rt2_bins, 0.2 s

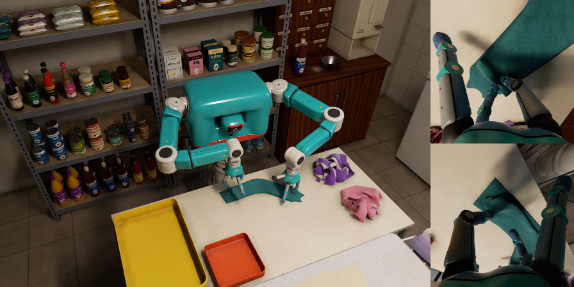R 382 -79 77, 0 0 -100, -19 98 0, 40, tips 0 -27 123, 93 0 111, 0 27 123, -94 0 111. L 453 179 24, 0 0 -100, -67 -74 0, 3, tips 0 4 126, 93 0 111, 0 -12 125, -96 0 109. Base. Camera 1488 -460 1307, -74 20 -64, 28 96 -2

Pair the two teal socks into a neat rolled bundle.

0 128 128 128 128 128 128 175 128 128 128 128 128 128 128 128 128 128 128 128 128 128 129 129 127 128 255 128 118 121 123 128 132 128 142 118 131 128 131 128 128 128
